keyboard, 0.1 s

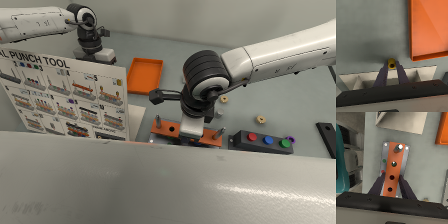R 59 426 153, 0 100 0, 21 0 98, 48. L -266 477 370, -4 96 -26, 99 0 -17, 28. Base. Head 5 62. Camera 505, 0 88 47, 100 0 0

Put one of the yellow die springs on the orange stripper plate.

R> z14 L> x10
